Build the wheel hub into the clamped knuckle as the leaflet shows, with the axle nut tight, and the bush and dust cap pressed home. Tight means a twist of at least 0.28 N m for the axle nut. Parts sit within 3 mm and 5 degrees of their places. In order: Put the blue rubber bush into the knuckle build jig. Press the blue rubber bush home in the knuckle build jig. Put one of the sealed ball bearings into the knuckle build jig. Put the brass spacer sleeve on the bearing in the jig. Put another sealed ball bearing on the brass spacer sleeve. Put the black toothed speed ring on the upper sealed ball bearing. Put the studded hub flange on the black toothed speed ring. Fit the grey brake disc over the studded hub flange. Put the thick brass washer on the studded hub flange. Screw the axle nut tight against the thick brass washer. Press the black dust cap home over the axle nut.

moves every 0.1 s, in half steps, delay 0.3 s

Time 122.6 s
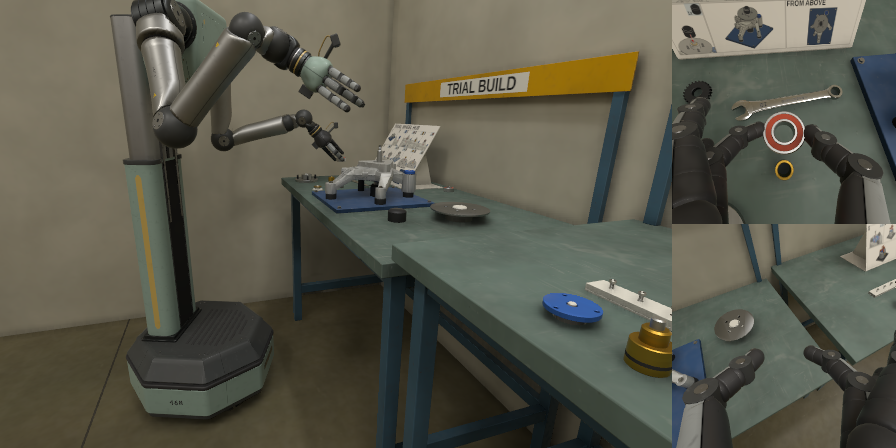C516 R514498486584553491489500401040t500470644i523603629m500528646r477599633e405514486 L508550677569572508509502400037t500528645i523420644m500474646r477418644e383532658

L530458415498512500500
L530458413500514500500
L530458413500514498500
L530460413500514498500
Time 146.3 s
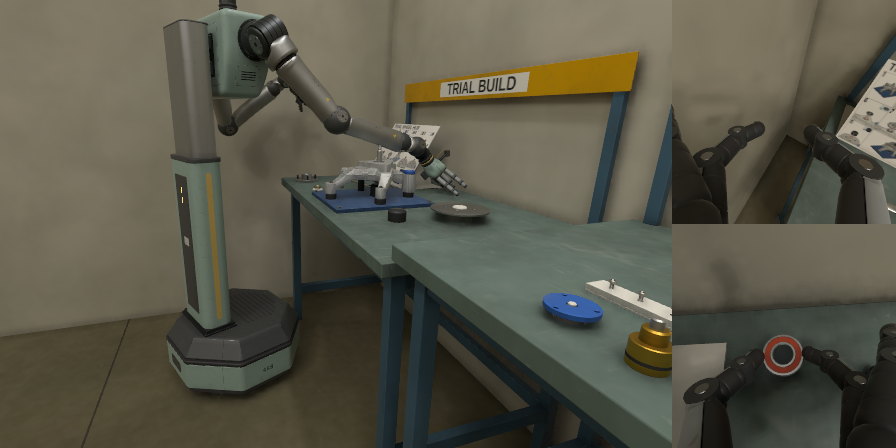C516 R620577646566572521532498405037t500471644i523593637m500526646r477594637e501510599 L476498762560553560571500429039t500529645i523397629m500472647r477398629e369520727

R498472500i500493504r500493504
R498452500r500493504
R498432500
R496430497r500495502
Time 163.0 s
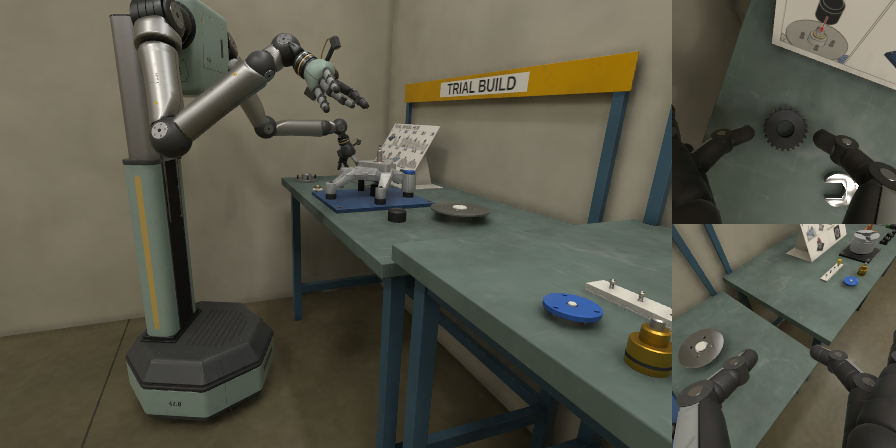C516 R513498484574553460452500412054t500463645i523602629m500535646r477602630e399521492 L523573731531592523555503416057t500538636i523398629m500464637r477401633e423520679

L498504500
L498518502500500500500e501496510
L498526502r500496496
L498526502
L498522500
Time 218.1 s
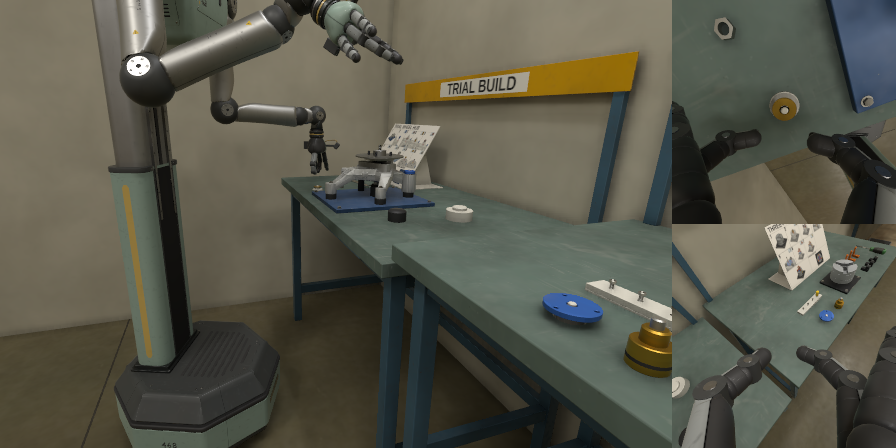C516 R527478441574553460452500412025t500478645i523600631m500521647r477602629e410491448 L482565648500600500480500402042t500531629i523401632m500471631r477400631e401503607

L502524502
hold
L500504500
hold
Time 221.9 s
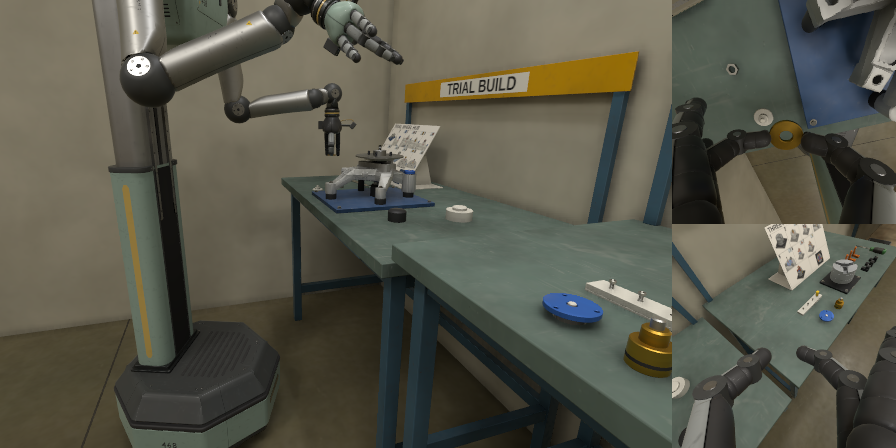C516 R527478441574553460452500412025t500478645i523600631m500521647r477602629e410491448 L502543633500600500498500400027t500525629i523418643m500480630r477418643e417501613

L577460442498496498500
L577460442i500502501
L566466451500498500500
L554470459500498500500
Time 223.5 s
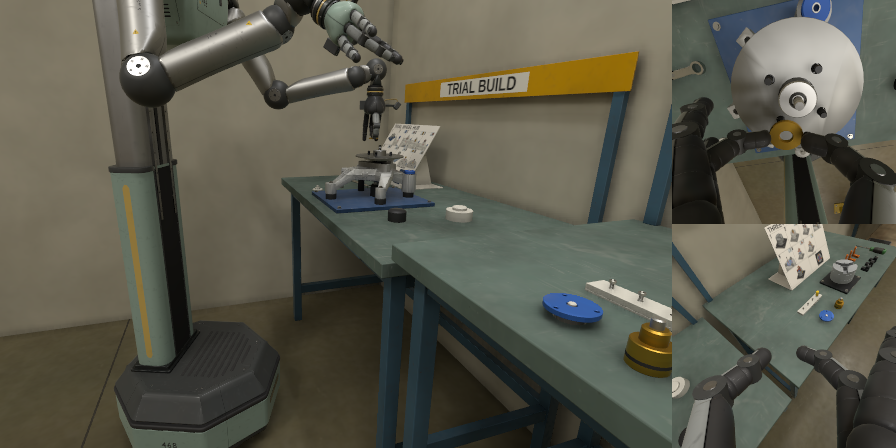C516 R527478441574553460452500412025t500478645i523600631m500521647r477602629e409491448 L537527607500600500505500400027t500525629i523423645m500480630r477422645e449489609

L509520495
L500520498
L498520500
L496520501
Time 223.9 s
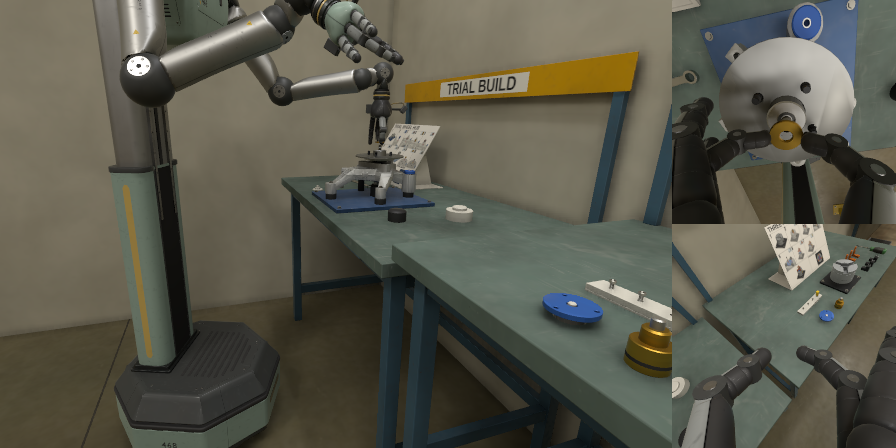C516 R527478441574553460452500412025t500478645i523600631m500521647r477602629e409491448 L541531604499600500505500400027t500525629i523423645m500480630r477422645e452487607

L498518502
hold
hold
L498498502
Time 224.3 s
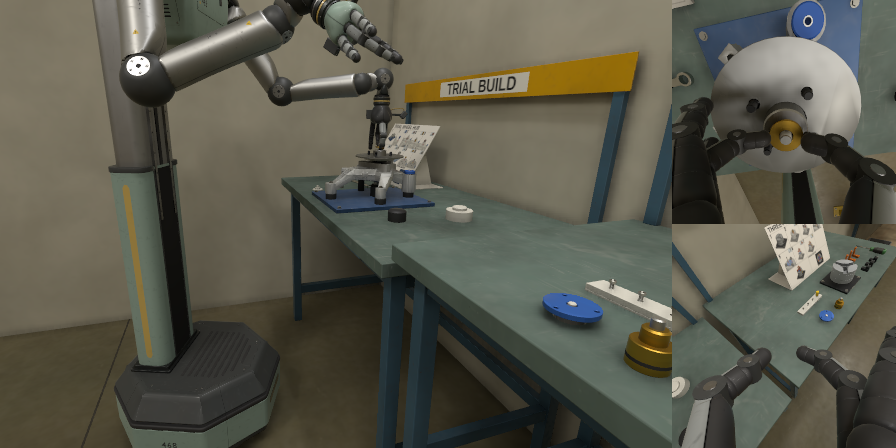C516 R527478441574553460452500412025t500478645i523600631m500521647r477602629e409491448 L541536604500600500505500400027t500525629i523423645m500480630r477422645e452487607

hold
hold
hold
hold
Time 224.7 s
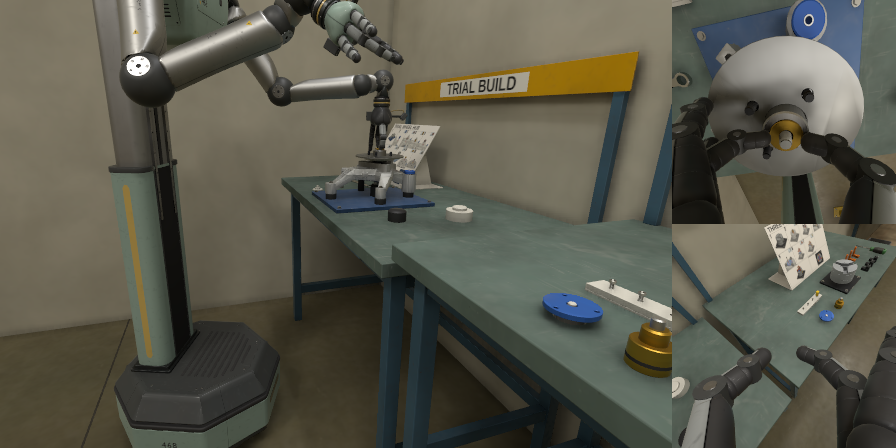C516 R527478441574553460452500412025t500478645i523600631m500521647r477602629e409491448 L541536604500600500505500400027t500525629i523423645m500480630r477422645e452487607

hold
L496498501
hold
L498498502
hold
Lt500498499m500504498
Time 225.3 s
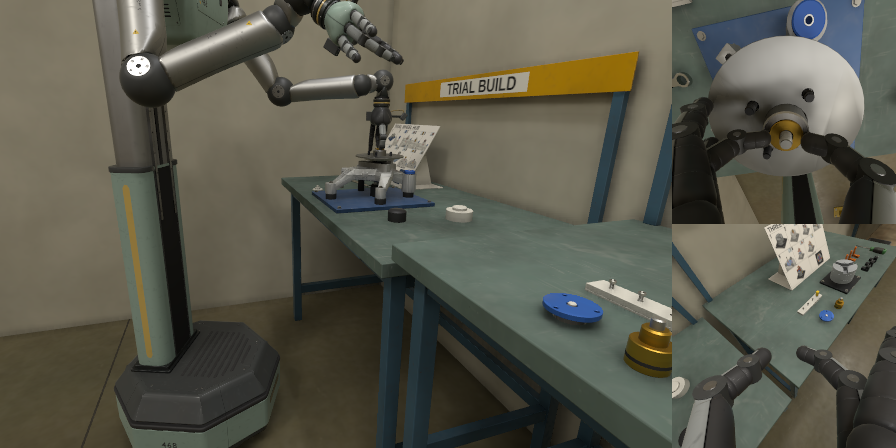C516 R527478441574553460452500412025t500478645i523600631m500521647r477602629e409491448 L541536605500600500505500400027t500525629i523423645m500480630r477422645e451487607

L498498502500498500500t500501500m500501500
Lm500499500
Lt500501500
Lt500502500m500498500
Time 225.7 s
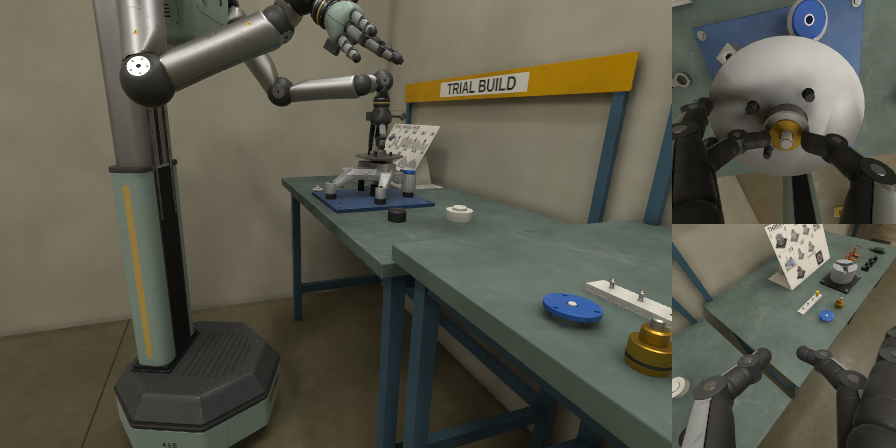C516 R527478441574553460452500412025t500478645i523600631m500521647r477602629e409491448 L541536605500600500506500400027t500525629i523423645m500480630r477422645e452487607

Lt500503500i500488494m500495500r500488493
L498490502t500499500i500484491m500498500r500483490
L498474502i500484491r500483490
L495456503500496500500i500487491r500488491
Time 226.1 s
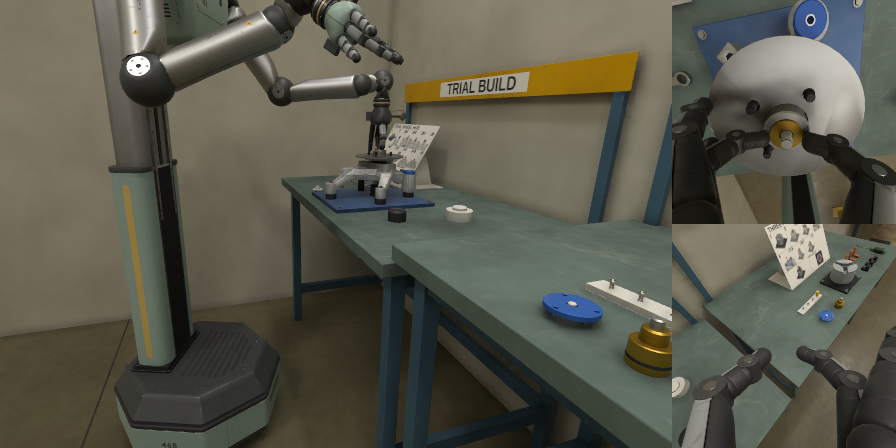C516 R527478441574553460452500412025t500478645i523600631m500521647r477602629e409491448 L541536605500600500506500400031t500527629i523420644m500478631r477420644e452487607

L493442509500488500500i500490492r500491493
L480458529500484500500t500499500i500493494r500494495
L463490559500480500500r500495496
L451520578498482500500
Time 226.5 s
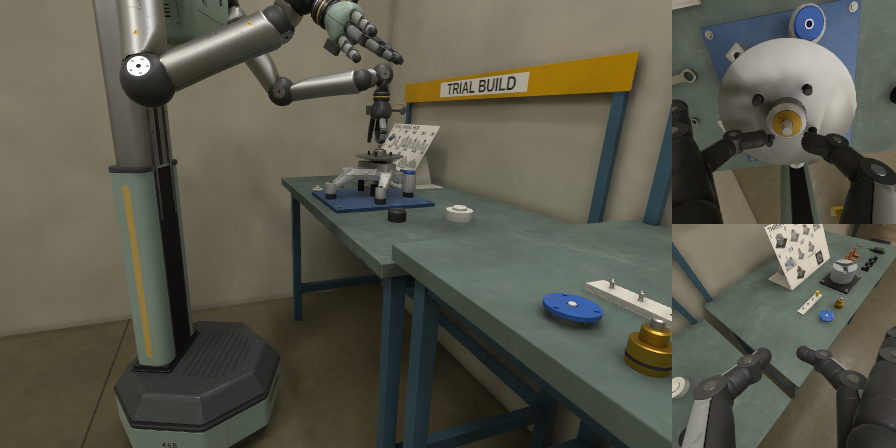C516 R527478441574553460452500412025t500478645i523600631m500521647r477602629e409491448 L541528605500600500510500401030t500525629i523402633m500477631r477402633e452487608

L448532584498486500500
L450536582500490500500i500499499
L453538578502492500500
L453540576502490500500
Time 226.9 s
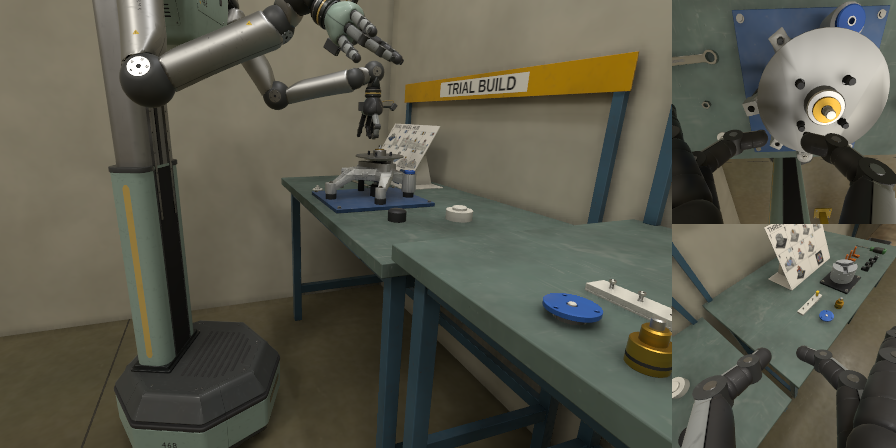C516 R527478441574553460452500412025t500478645i523600631m500521647r477602629e409491448 L532530620500600499523499403030t500525629i523398630m500477631r477398629e444491614

L451540576500490500500
L451542576500490500500
L451546574500490502500
L453550572502490500500
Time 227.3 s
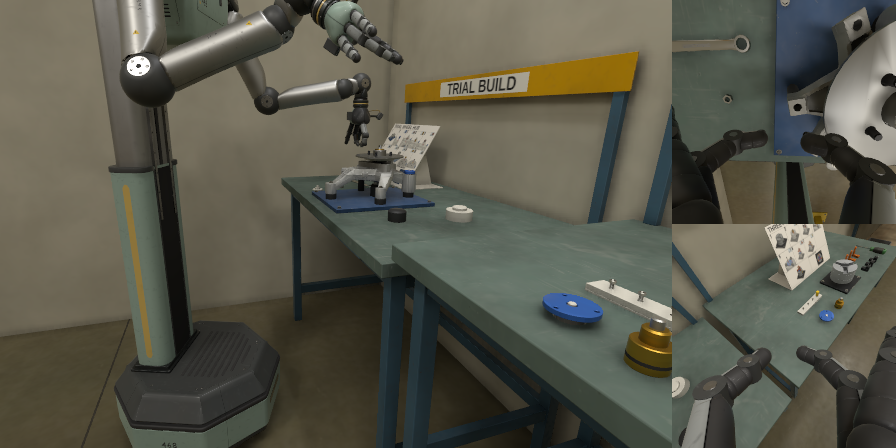C516 R527478441574553460452500412025t500478645i523600631m500521647r477602629e410491448 L522538637500600500530500404030t500525629i523397629m500477631r477398629e435495618

L456552571502488500500
L456558567500486500500
L464566557500482500500
L472576539502482500500
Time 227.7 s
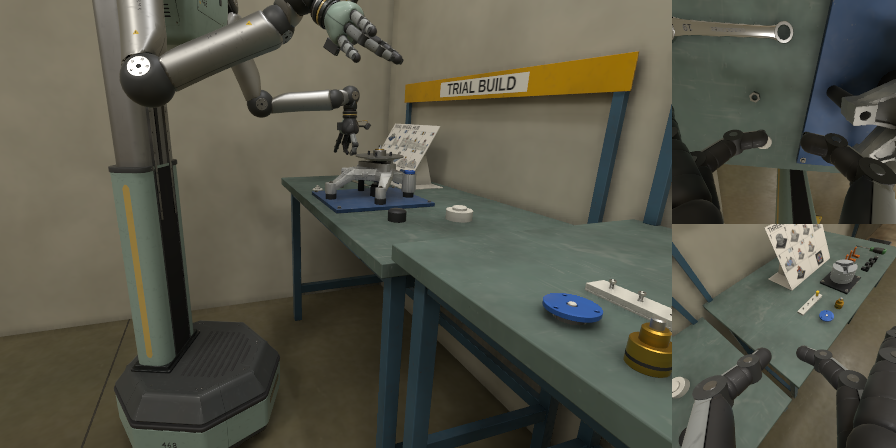C516 R527478441574553460452500412025t500478645i523600631m500521647r477602629e410491448 L513549653500600500537500407030t500525629i523397629m500477631r477398629e429497620

L485580518502484500500
L495570503502486500500e508498497
L500548500502492498500
L498528500500496498500
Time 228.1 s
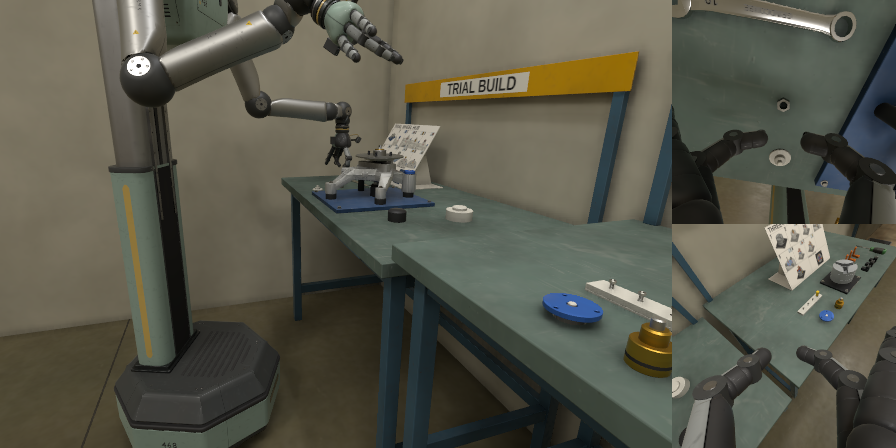C516 R527478441574553460452500412025t500478645i523600631m500521647r477602629e410491448 L507566662499600499549500413030t500525629i523397629m500477631r477398629e429498619

hold
hold
hold
hold
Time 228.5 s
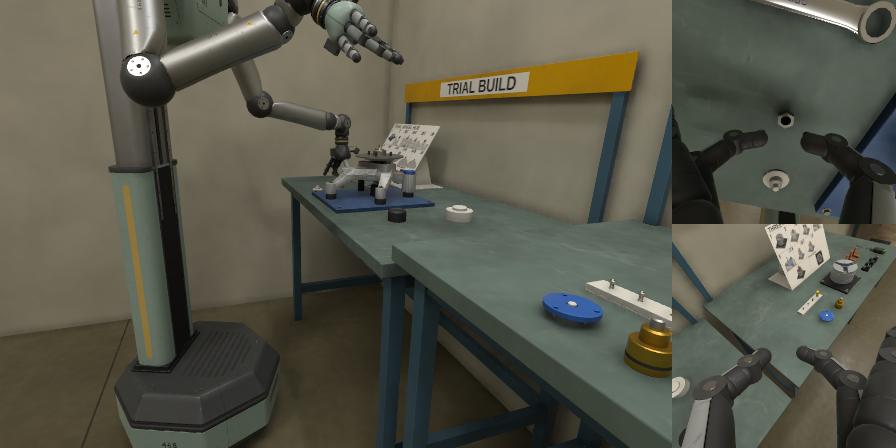C516 R527478441574553460452500412025t500478645i523600631m500521647r477602629e410491448 L507573662500600499553500415030t500525629i523397629m500477631r477398629e430497619

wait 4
L498514498
L498530498500498500500
L498536500
L498530502
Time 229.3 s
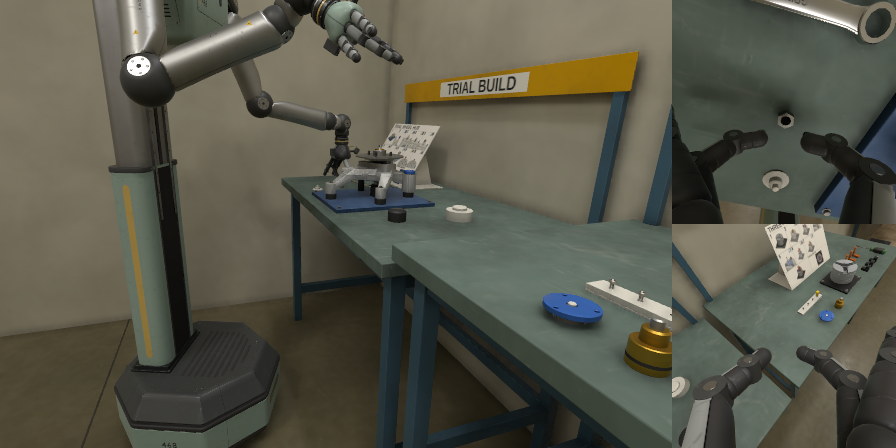C516 R527478441574553460452500412025t500478645i523600631m500521647r477602629e410491448 L507573662500600500552500415030t500525629i523397629m500477631r477398629e430497619

L498524500
L498518500
L498508500
hold
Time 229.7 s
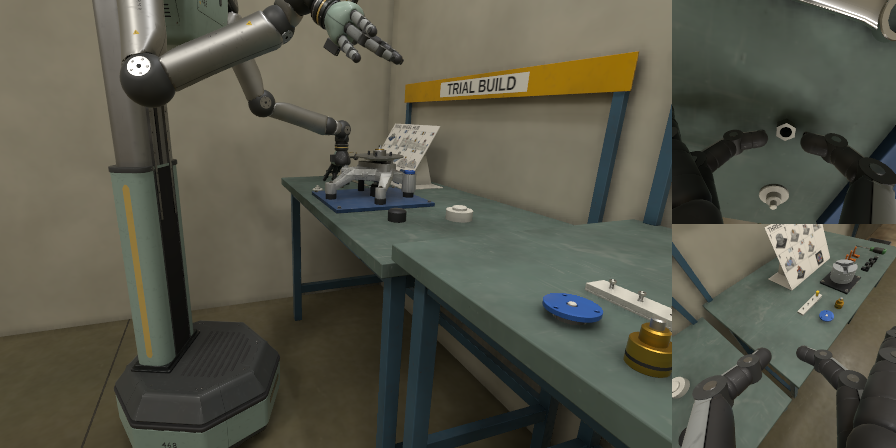C516 R527478441574553460452500412025t500478645i523600631m500521647r477602629e410491448 L507581662500600500553500415030t500525629i523397629m500477631r477398629e433496619

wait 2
L498500500
L498502500
L498502500
Lt500498500m500501501
Lt500495500m500505501
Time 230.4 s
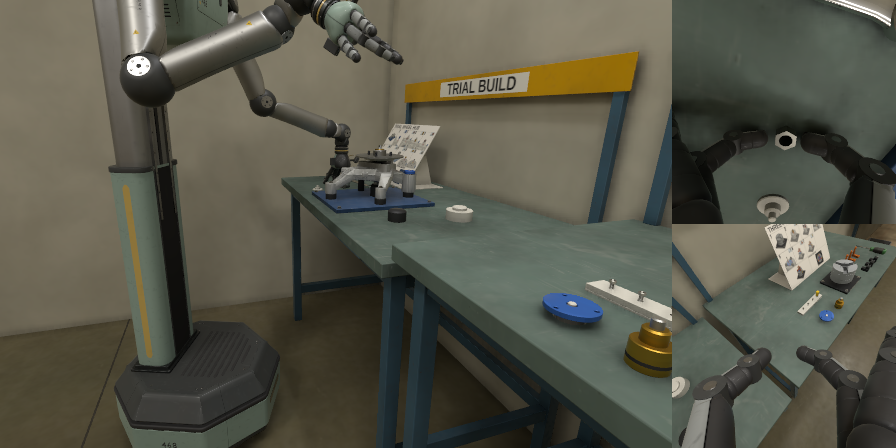C516 R527478441574553460452500412025t500478645i523600631m500521647r477602629e410491448 L507583662500600500553500415029t500525629i523397629m500477630r477398629e433496619

Lt500492500m500508500
Lt500495500m500501500
Lt500499499i500502502m500503499r500502502
L496502499t500499499i500506505m500504498r500506505
hold
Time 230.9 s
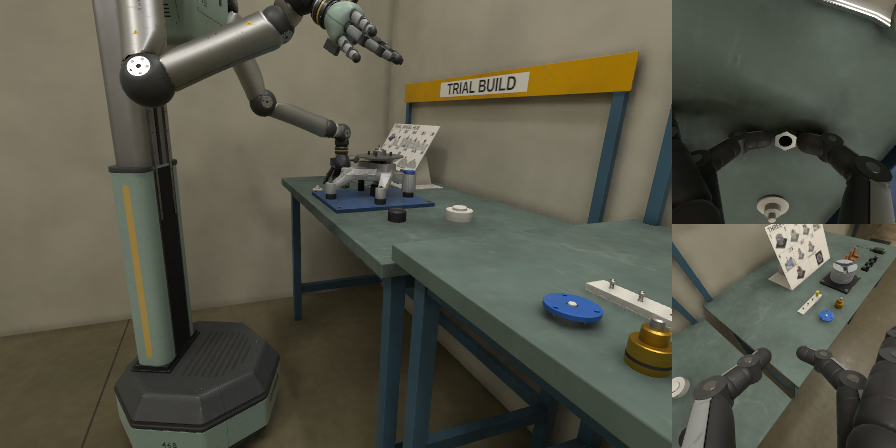C516 R527478441574553460452500412025t500478645i523600631m500521647r477602629e410491448 L507583662500600500553500415019t500519629i523397629m500483630r477398629e433496619

Lt500498499i500506505r500506505
Lt500497499i500506505m500503499r500506505
Li500506505r500506505
Li500506505r500506505
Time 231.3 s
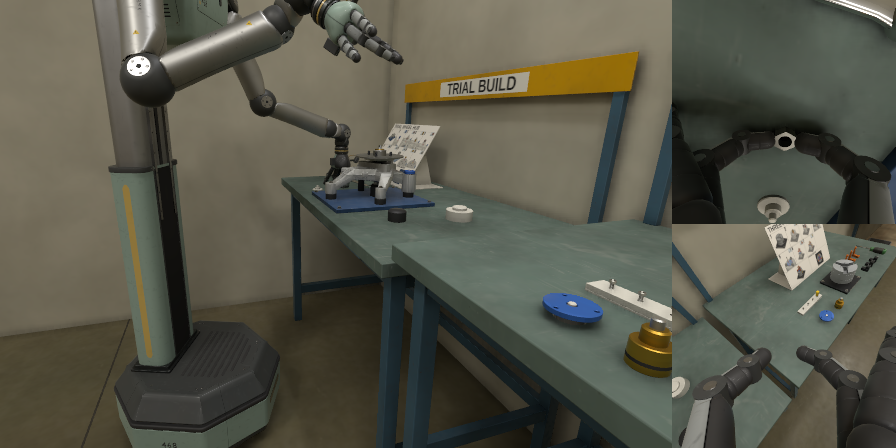C516 R527478441574553460452500412025t500478645i523600631m500521647r477602629e410491448 L507583662500600500553500415016t500519628i523400631m500485629r477400631e433496619

L498498500500500500500i500506505m500504499r500506505
L498492500r500507506
L498486498496500497500t500497499i500507505r500507505
L498478498
L498468500498502500500
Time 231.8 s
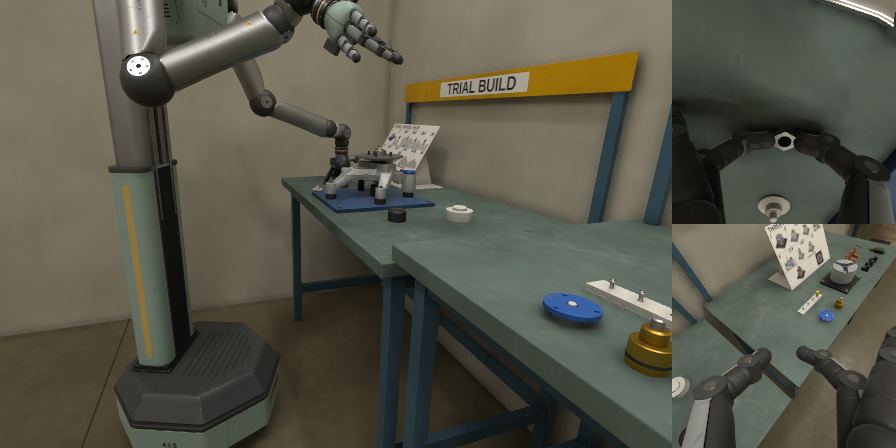C516 R527478441574553460452500412025t500478645i523600631m500521647r477602629e410491448 L507582662499600502553502415015t500518628i523403634m500485629r477403634e433496620

L498452500500506500500i500504503m500505498r500504503
L500436500500508500500i500505503r500505503
L498420500500512500500i500503502r500503502
L500406500500514500500i500500499r500500499
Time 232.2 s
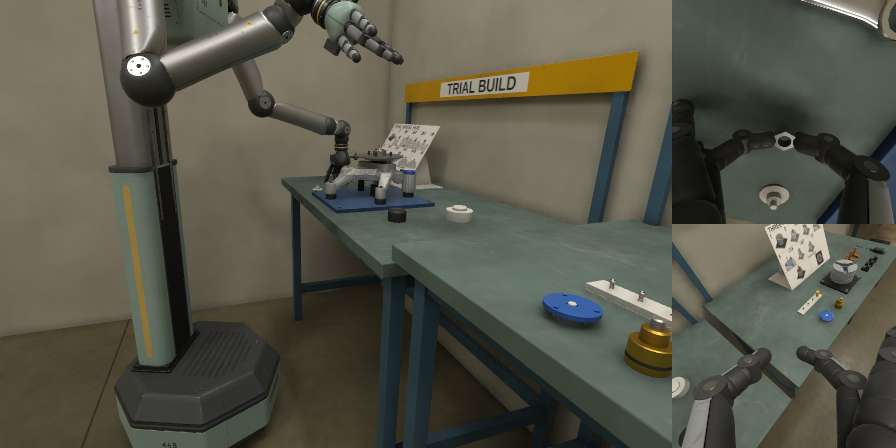C516 R527478441574553460452500412025t500478645i523600631m500521647r477602629e410491448 L507577662500600500552500415015t500518628i523409638m500485630r477409638e430497619

L503402490500516500500i500501500r500501500
L511404477498518500500
L524416457498520502500i500505503r500505503
L535428440500520502500
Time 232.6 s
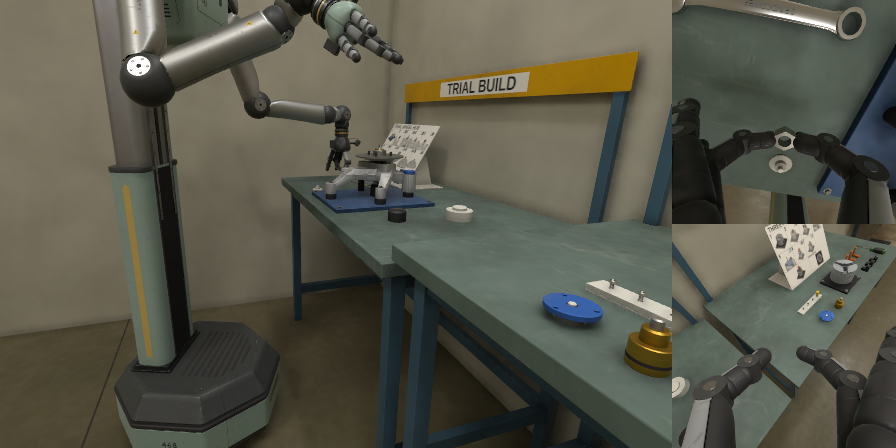C516 R527478441574553460452500412025t500478645i523600631m500521647r477602629e410491448 L507559661500600501544500410015t500518628i523412640m500485630r477413640e427498620

L540440429500518500500
L541452423500516500500
L544462417498514500500
L546468416498512500500
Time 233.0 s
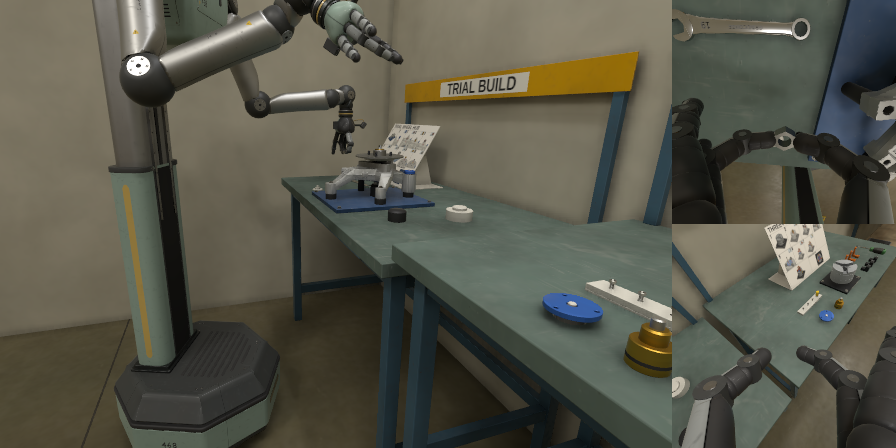C516 R527478441574553460452500412025t500478645i523600631m500521647r477602629e410491448 L513542651500600501531501405015t500518628i523417643m500485630r477417643e430497621

L546472416498512500500
L546474416500514500500
L546476416500514500500
L544476419498514500500
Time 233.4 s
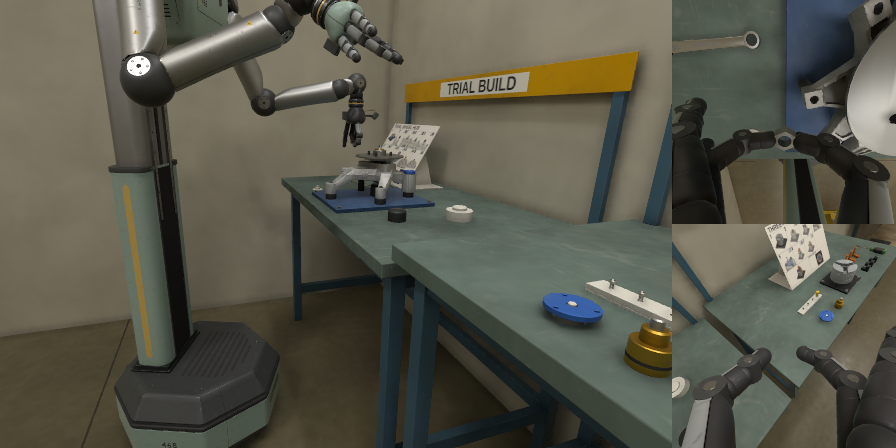C516 R527478441574553460452500412025t500478645i523600631m500521647r477602629e410491448 L523534633500600500521500402015t500518628i523417643m500485630r477418643e437495617

L536480430498512500500
L528482443500510498500
L522486461500506498500
L514490472498504498500
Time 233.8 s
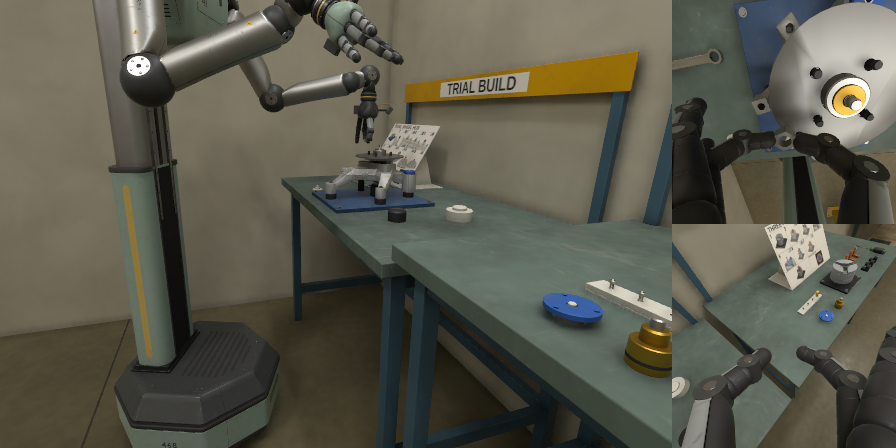C516 R527478441574553460452500412025t500478645i523600631m500521647r477602629e410491448 L533530615499600500511500401015t500518628i523417643m500485630r477418643e446491612

L506496487498502500500
hold
hold
hold
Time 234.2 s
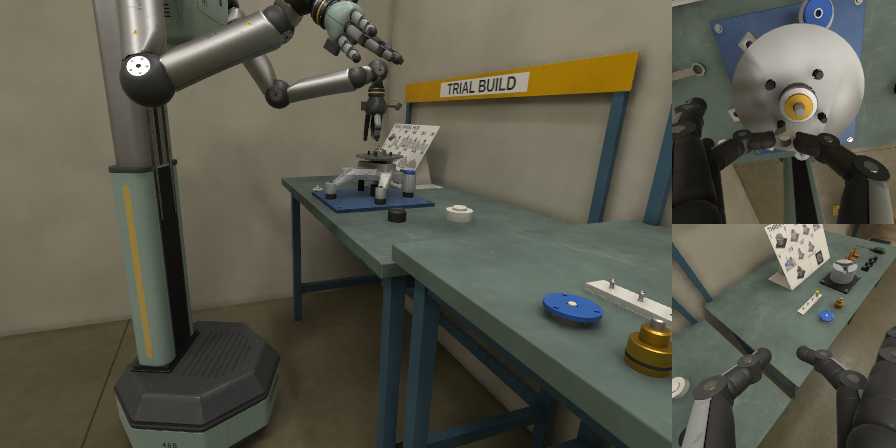C516 R527478441574553460452500412025t500478645i523600631m500521647r477602629e409491448 L537527607500600500506500400015t500518628i523417643m500485630r477418643e449489609

hold
hold
L498498502
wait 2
L507504495
L518512490
L516522490
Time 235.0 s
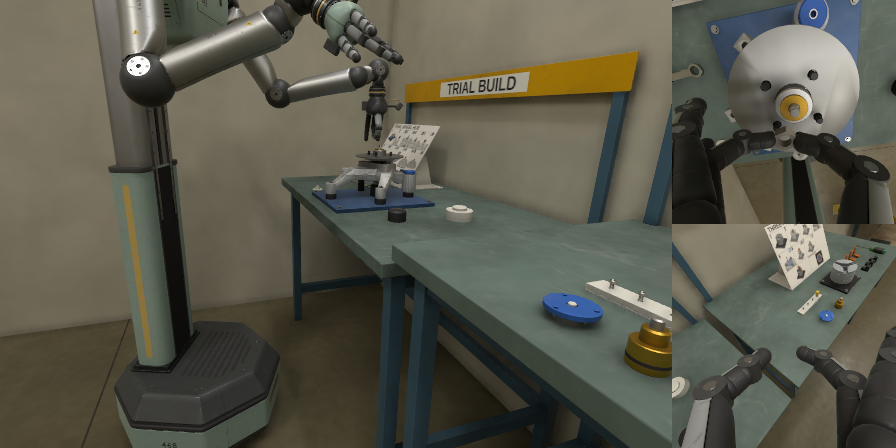C516 R527478441574553460452500412025t500478645i523600631m500521647r477602629e409491448 L537527607500600500506500400015t500518628i523417643m500485630r477418643e449489609

L509528491
L503522496
L500512500
L498510502
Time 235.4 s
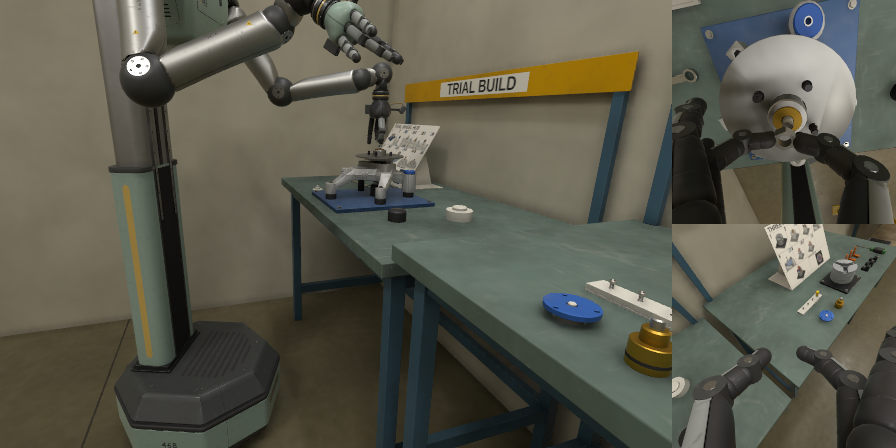C516 R527478441574553460452500412025t500478645i523600631m500521647r477602629e410491448 L541532604499600500506500400015t500518628i523417643m500485630r477418643e452487607

L498510502
hold
L496504501
hold
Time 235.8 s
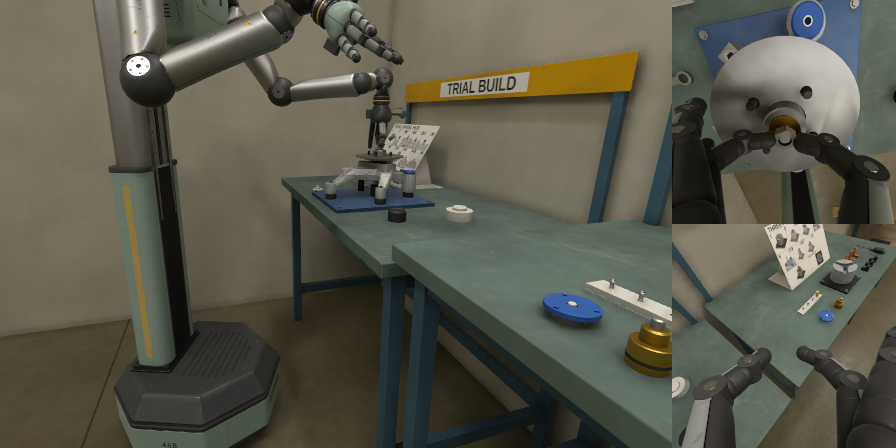C516 R527478441574553460452500412025t500478645i523600631m500521647r477602629e409491448 L541535604500600500506500400015t500518628i523417643m500485629r477418643e452487607

hold
L498502502500544500500t500497499m500505498
L498500502500590500500t500495498i500501500m500508497r500501500
L500500502500606500500i500502501r500502501
L500500500500608500500i500503501r500503501
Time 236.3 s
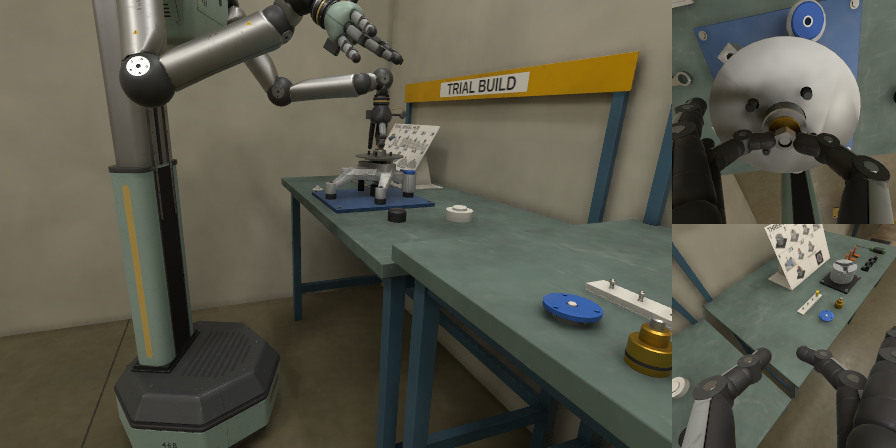C516 R527478441574553460452500412025t500478645i523600631m500521647r477602629e410491448 L541535604500600500502500400014t500518628i523417643m500485629r477418643e452487607

L500500500500608498500i500503501r500503501
L500500500500608498500
L498500498500606500500
L498500498500606500500
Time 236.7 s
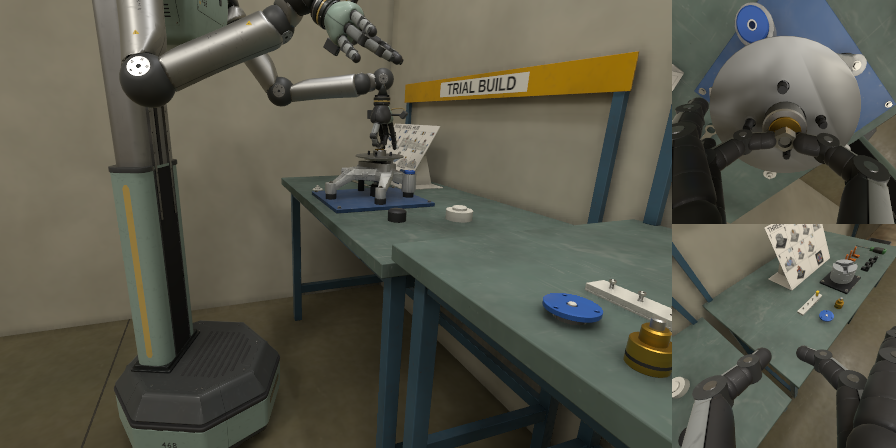C516 R527478441574553460452500412025t500478645i523600631m500521647r477602629e410491448 L542535604500600501431500427014t500517628i523420644m500486629r477420644e452487606

L498500498500606500500e521484497
L498500498500606500500
L498500498500606500500
L497500495500606500500
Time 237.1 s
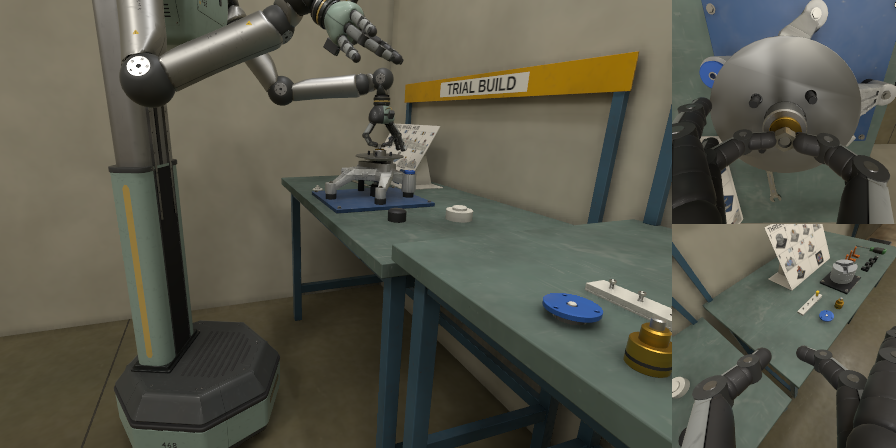C516 R527478441574553460452500412025t500478645i523600631m500521647r477602629e410491448 L542535604501600501400501498014t500518628i523422645m500486629r477422645e454485605

L497500495500608500500
L497500495500606500500
L497500495500604500500
L494500497500606500500
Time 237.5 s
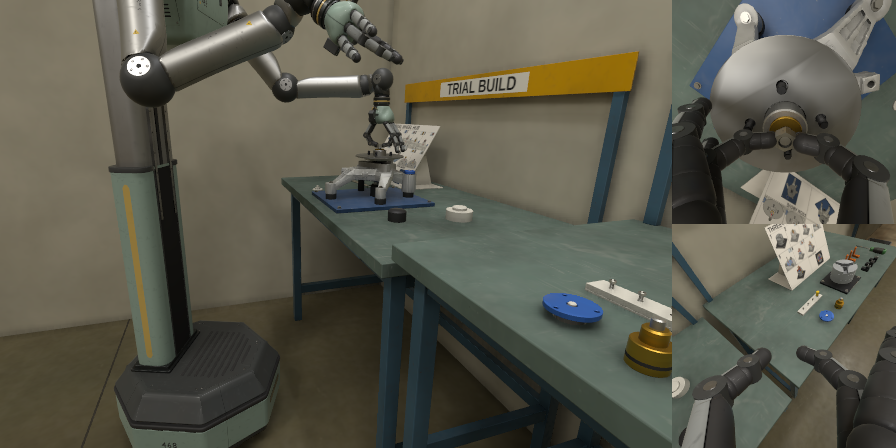C516 R527478441574553460452500412025t500478645i523600631m500521647r477602629e410491448 L542535604501600500430500571014t500518628i523422645m500486629r477422645e458482604

L494500497500606500500e515488506
L494500497502606500500e504498503
L494500497502606500500e500500502
L494500497500608500500e499498504
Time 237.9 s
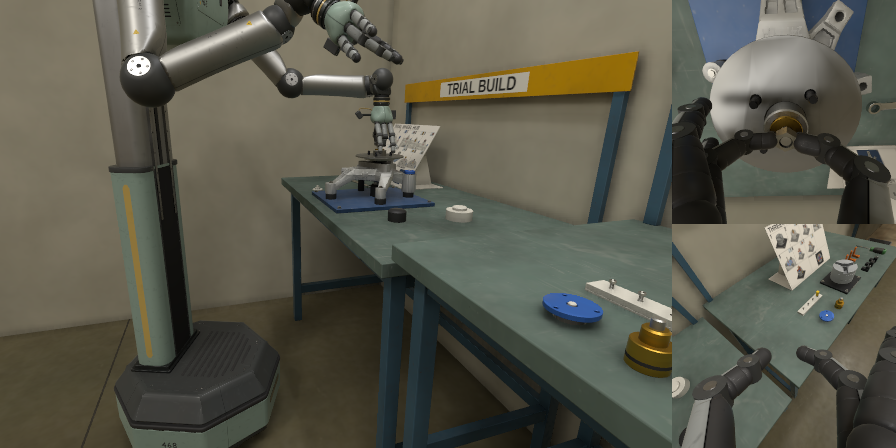C516 R527478441574553460452500412025t500478645i523600631m500521647r477602629e410491448 L542535604501600500501500600014t500518628i523422645m500487629r477422645e461479605

L494500499500606500500e501498504
L494500499500606500500e501500504
L494500499502606500500e499500504
L496500499502606498500e501500506
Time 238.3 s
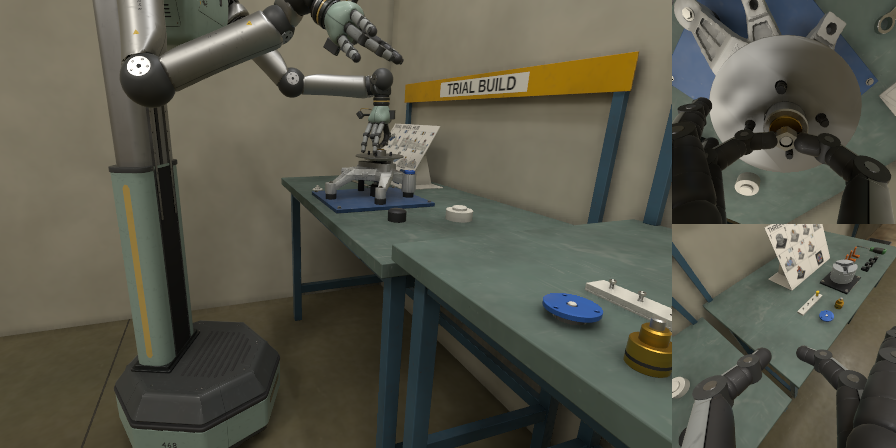C516 R527478441574553460452500412025t500478645i523600631m500521647r477602629e409491448 L541535604500600500572500569014t500518628i523422645m500487629r477422645e461479605

L496500499500606498500e503498506
L496500499500606500500e507494509
L496500499500606500500e509490511
L498500500500598500500t500496499i500501500m500505498r500501500
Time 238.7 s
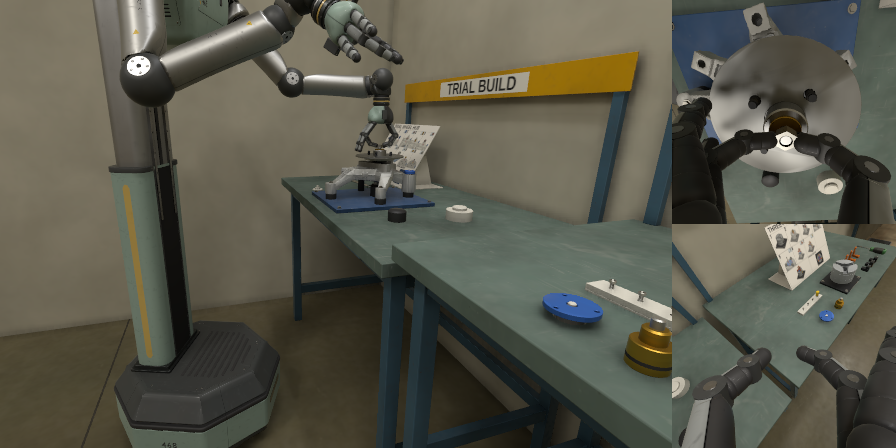C516 R527478441574553460452500412025t500478645i523600631m500521647r477602629e409491448 L541535604500600500600500496014t500518628i523422645m500486629r477422645e461479605

L496500499500562500500t500499499i500501500m500502499r500501500
Lt500501500i500499500m500501500r500499500
Li500499500m500501500r500499500
L496498499500492500500t500502500m500499500
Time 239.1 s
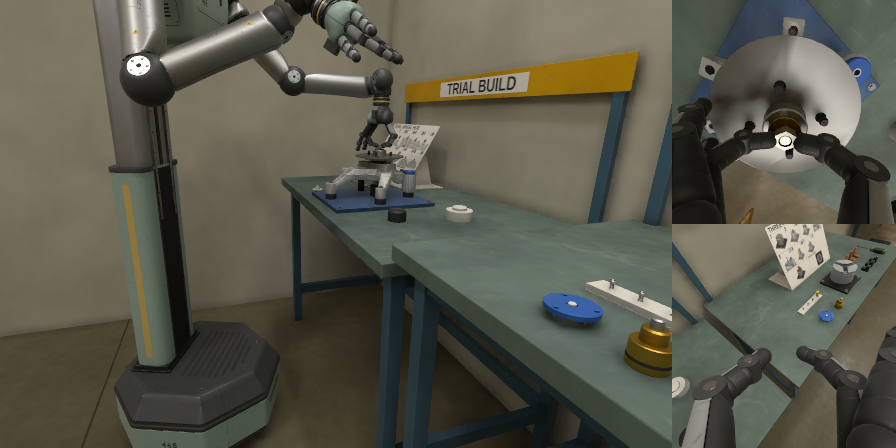C516 R527478441574553460452500412025t500478645i523600631m500521647r477602629e409491448 L541535604500600500571500430014t500518628i523422645m500485630r477422645e464477607

L496498499500454500500t500502500
L496498499500414500500t500504500m500497500
L496498501500396500500
L498496502502392500500t500502500m500497499
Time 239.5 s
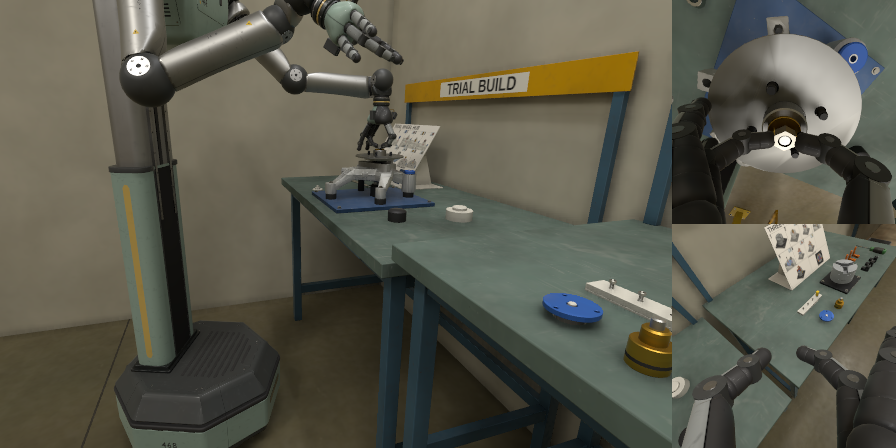C516 R527478441574553460452500412025t500478645i523600631m500521647r477602629e409491448 L541535604500600500573500432017t500519628i523421645m500484630r477421645e463478606

L498498500502390500500i500496498m500498500r500496498
L498498500500392500500
L498498502500392500500i500488494r500488494
L498498502500392500500t500500501i500485491m500499501r500486492
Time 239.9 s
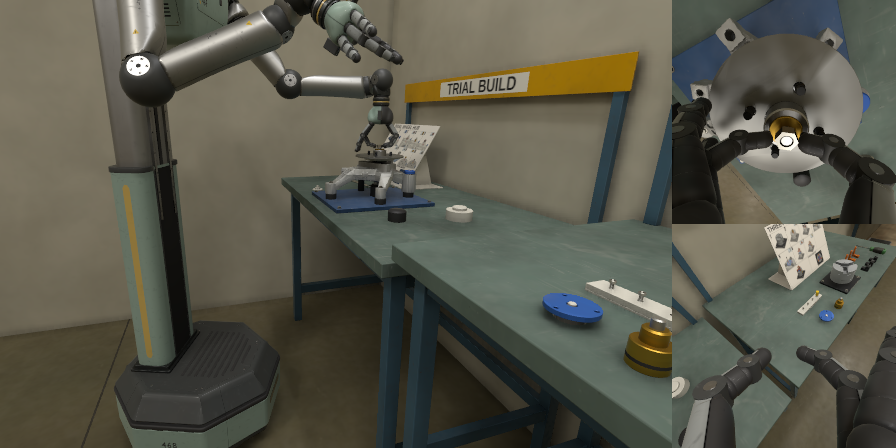C516 R527478441574553460452500412025t500478645i523600631m500521647r477602629e409491448 L541535604500600500600500502023t500522628i523421645m500481629r477421645e458482604

L498498500500392500500i500486491r500487491
L498500500500394500500i500491493r500490493
L500500502500392500500i500495496
L500498502500392500500
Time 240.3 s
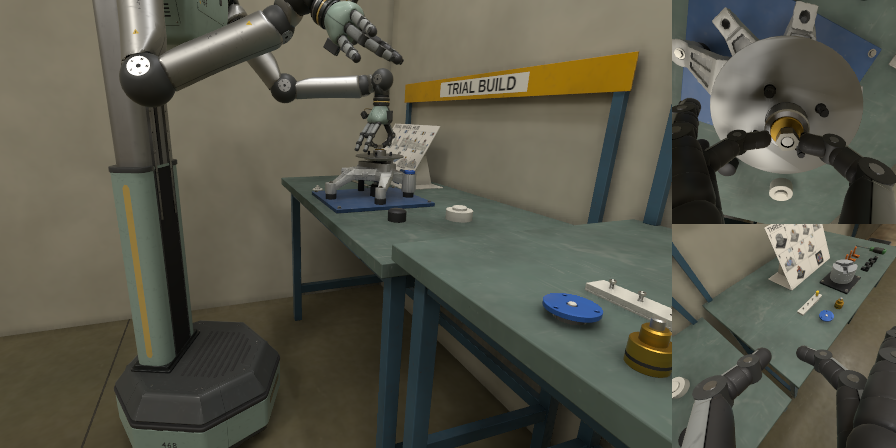C516 R527478441574553460452500412025t500478645i523600631m500521647r477602629e409491448 L541535604500600500567500574025t500523628i523408638m500480630r477409638e454485604

L500498502500392500500i500497498r500498498
L500498502500394500500i500497497r500498498
L498498502500392500500r500497497
L498498502500392500500
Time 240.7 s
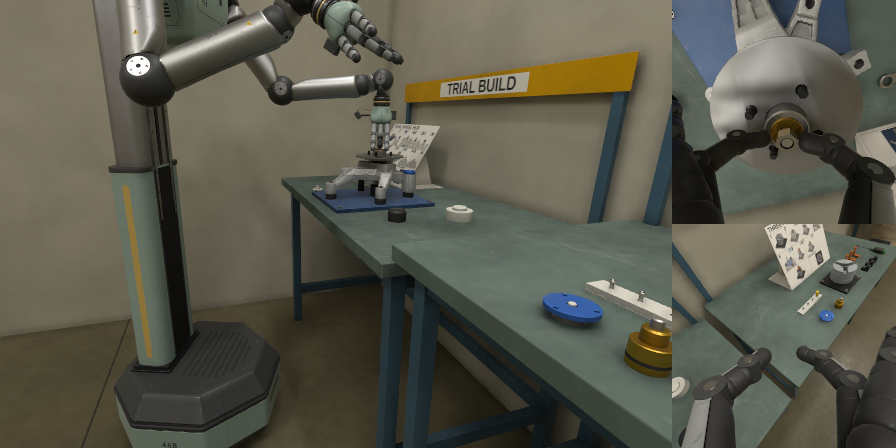C516 R527478441574553460452500412025t500478645i523600631m500521647r477602629e409491448 L541535603500600500491500600025t500523629i523401632m500480630r477400632e452487605

L500498502500394500500i500496496
L500498502500392500500i500496496
L497498504500392500500i500496496
L497498504500392502500
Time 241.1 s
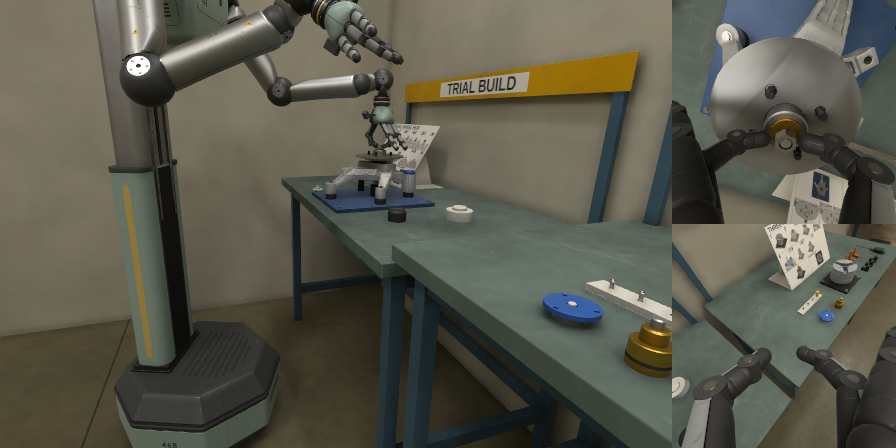C516 R527478441574553460452500412025t500478645i523600631m500521647r477602629e409491448 L542535604500600500422500562025t500523629i523402634m500480630r477401633e452487606

L498498502500394502500
L498498502500394500500
L495500503500392500500e522484501
L497498504500392500500i500496496
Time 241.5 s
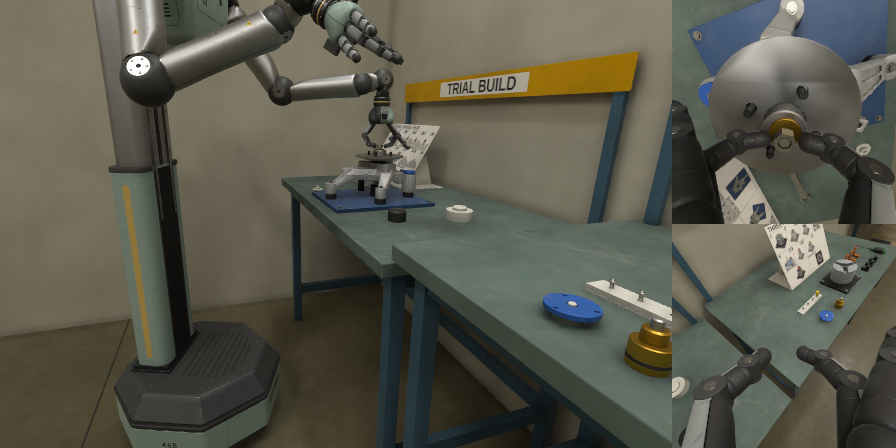C516 R527478441574553460452500412025t500478645i523600631m500521647r477602629e409491448 L542535604500600500401500486025t500523629i523403634m500480630r477401632e453486607

L498498502500392500500
L496498501500394502500
L496498501500392502500
L496496501502392500500i500496497
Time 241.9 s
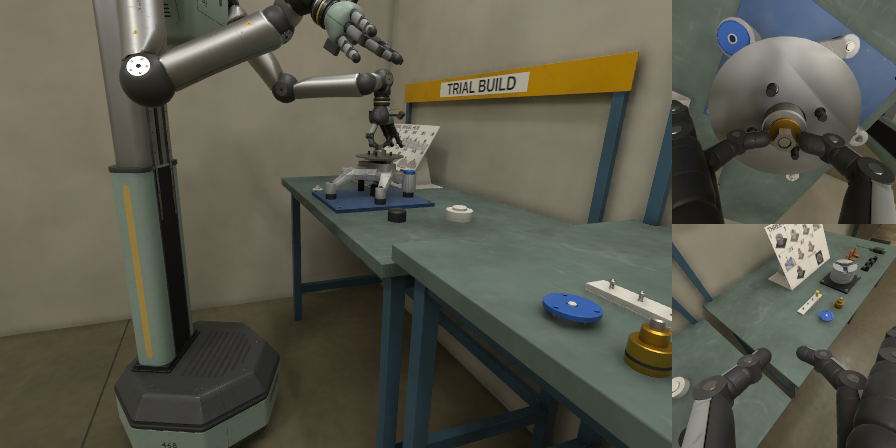C516 R527478441574553460452500412025t500478645i523600631m500521647r477602629e409491448 L542535604500600500443500418025t500523629i523403634m500480630r477401632e457483607

L496498499502392500500e515486492
L496498501500394500500e507494495
L494498501498392502500i500496496e503498496
L496498501500392502500e503496496
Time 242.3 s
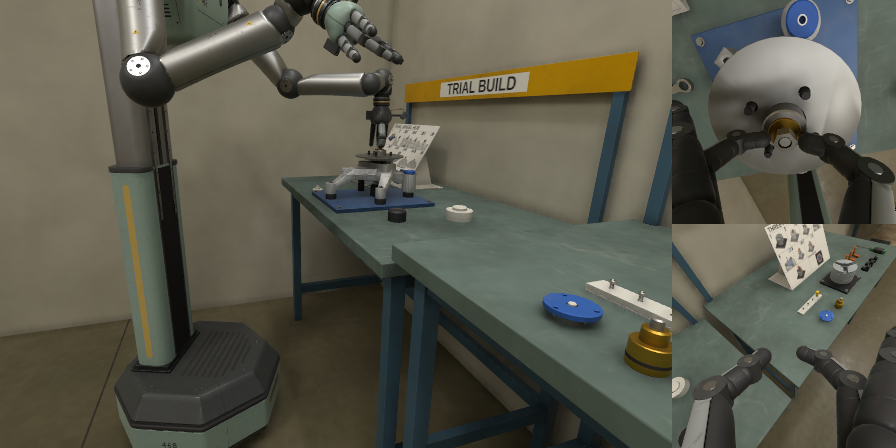C516 R527478441574553460452500412025t500478645i523600631m500521647r477602629e409491448 L541535604500600500520500402025t500523629i523402633m500480630r477401632e461479606

L496498499500392500500i500496497e503498494
L496498499500392500500i500498498e503498494
L496498499500392500500i500496497e503498494
L498498500500398500500e505496493
